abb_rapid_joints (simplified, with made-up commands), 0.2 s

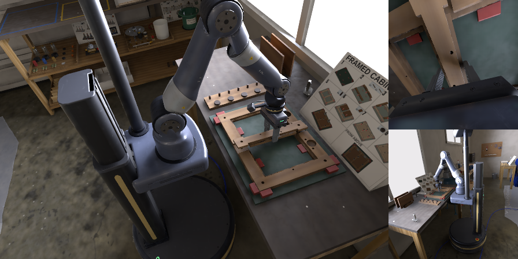R joints 7 37 104 -12 42 3, 431 -76 52, -5 -14 -99, 1 99 -14, 50. Torso joints 488. Base. Camera 5 -637 846, 14 66 -74, 94 -32 -10
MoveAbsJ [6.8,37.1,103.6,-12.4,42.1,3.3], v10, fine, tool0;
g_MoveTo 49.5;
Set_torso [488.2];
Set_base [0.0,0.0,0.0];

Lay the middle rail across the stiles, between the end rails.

MoveAbsJ [6.6,37.5,103.7,-12.6,41.5,3.6], v10, fine, tool0;
g_MoveTo 39.6;
Set_base [0.0,-0.1,0.0];
